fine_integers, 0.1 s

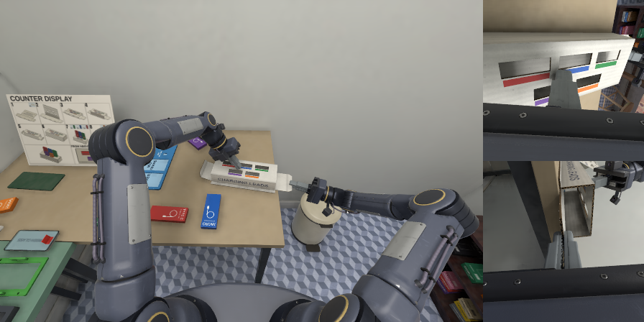R 544 -193 802, 33 94 0, 0 0 100, 2. L 583 32 867, -7 -52 -85, -12 -84 53, 0. Base. Head 2 47. Camera 52 1 1467, 68 2 -73, 3 -100 0
54450,-19255,80162,3496,20418,20362,179,58291,3202,86691,25823,-1764,-529,0,0,0,0,302,8217

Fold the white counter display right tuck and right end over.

54435,-19217,80537,3479,21826,18849,5,58253,3154,86298,25854,-1769,-554,0,-5,-9,-1,310,8216
